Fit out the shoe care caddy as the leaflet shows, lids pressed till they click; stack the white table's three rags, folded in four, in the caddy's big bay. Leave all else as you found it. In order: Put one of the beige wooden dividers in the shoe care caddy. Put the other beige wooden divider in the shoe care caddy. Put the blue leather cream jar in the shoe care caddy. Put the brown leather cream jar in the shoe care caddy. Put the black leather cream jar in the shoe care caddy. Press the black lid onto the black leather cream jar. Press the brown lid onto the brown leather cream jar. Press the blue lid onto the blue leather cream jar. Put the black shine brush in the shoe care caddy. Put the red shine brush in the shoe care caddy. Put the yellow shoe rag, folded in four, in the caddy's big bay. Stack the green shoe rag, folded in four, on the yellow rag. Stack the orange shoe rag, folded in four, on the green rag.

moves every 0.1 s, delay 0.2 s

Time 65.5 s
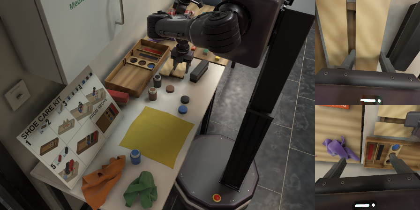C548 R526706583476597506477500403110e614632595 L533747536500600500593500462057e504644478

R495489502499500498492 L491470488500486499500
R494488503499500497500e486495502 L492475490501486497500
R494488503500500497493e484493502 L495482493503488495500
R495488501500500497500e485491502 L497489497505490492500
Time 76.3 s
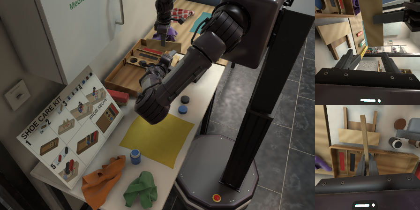C548 R509713546500600500479500402007e563609583 L520717522542525588532406511075e498662394

R490502510500503500500 L506503497494510511500
R488503510500504500500 L505503497494510511500
R487503510500504500500 L504503497494509511500
R487503511500504500500 L504503497494509510500
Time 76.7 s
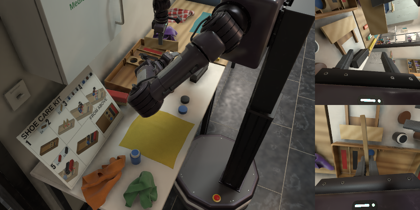C548 R505715551500600500475500403007e562610583 L521719521548540578548414514070e493658398

R487503512500504501500e493501495 L504503497494509510500
R487503511500504501500 L505503497494509511500
R487502511500504500500 L505503498495510511500
R488503511500504500500 L504503497494510511500
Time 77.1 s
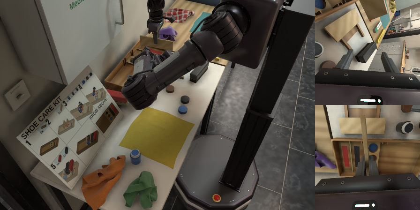C548 R499717556500600500469500405007e560612581 L523720520551554567563424514070e488654403

R488503511500503500500 L503502497494509511503
R489504510500503500500 L503502497494509510500
R490505508500503500500 L503503497494509510500
R492506507501502501500 L503503497494509511500
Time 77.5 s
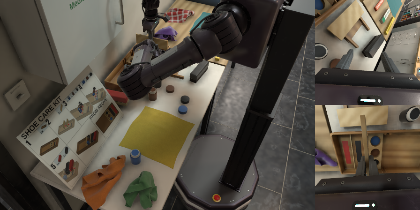C548 R493718561500600500463500407007e556614579 L524722519549568554577437509070e485651410

R493506505501502501500 L503503497494510511495
R495507504 L503502497495510511500
R496509503 L502502497495509511500
R497509502 L502502496494509511505
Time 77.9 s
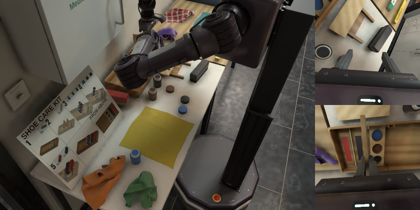C548 R488721564500600500460500408007e554616576 L525723518544580540587451502073e482648419

R498509501500501500500 L502502497494509511500
R498510500 L503502497494509510500
R498510501 L502502497494509510500
R498509501 L501502497494509511500
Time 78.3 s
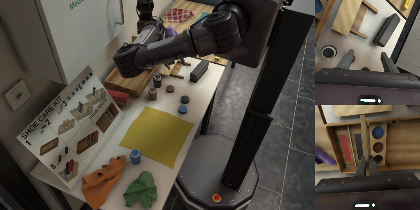C548 R487726566500600500459500409007e552619574 L526725517534590528594466493068e480645429

R498508500 L502501497494509511500
R498507500 L502501496494509511500
R499507501 L501501496494509511500e504489529
R499506501 L501501497494510511500e505484532
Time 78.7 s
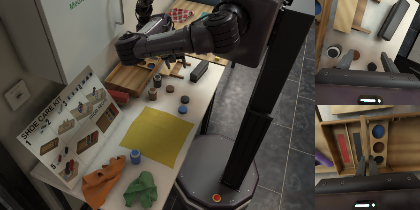C548 R485730566500600500459500409007e550623572 L526726516523596515596480482068e480641440

R500503500 L501501498495509510500e506480532
R500501500e496500495 L502501498495508509500e507480528
R501501499 L501500497496507508500e508482525
L501500497498504505500
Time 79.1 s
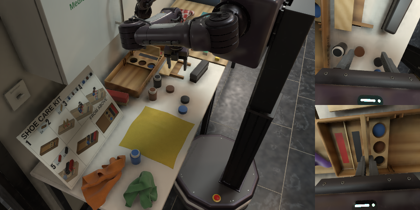C548 R484733567500600500459500409007e549625571 L526726515508600504595494469068e483635454

R501499499 L501500498499501502500
hold
hold
hold
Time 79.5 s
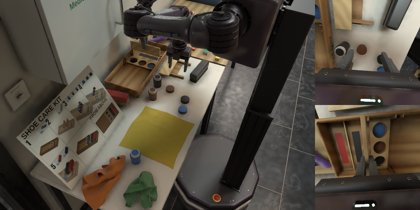C548 R484734567500600500459500409007e548625570 L527727514500600500593500463068e485630461

hold
R501501499
R501503499
R502504498
R501503499
